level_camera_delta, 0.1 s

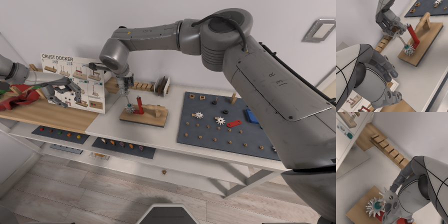R -215 372 499, -8 99 -11, -3 11 99, 15, tips 15 25 124, 18 65 126, 7 49 67, -11 47 60. L -402 328 376, 0 100 0, -63 0 -78, 30, tips 15 -28 135, 26 -74 136, 7 -74 135, -11 -44 71. Base. Head 0 46. Camera 531, 0 72 70, 100 0 0

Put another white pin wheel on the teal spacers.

R500502500500500500485t502516495i503485493m500499501r500500500 L500500500500500500499t500500500r500500500 B500500500 E500500
